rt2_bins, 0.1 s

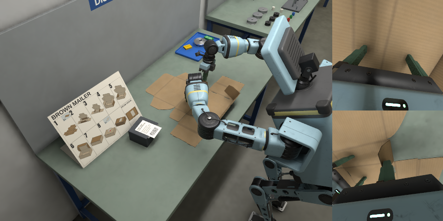R 652 -68 79, 0 14 -99, 2 -99 -14, 0. L 611 88 16, 0 -17 -99, -100 -1 0, 109. Base. Camera 82 1071 1102, 42 -55 -72, -81 -59 -2

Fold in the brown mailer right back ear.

0 128 137 119 132 128 128 254 128 128 128 128 128 128 0 128 128 128
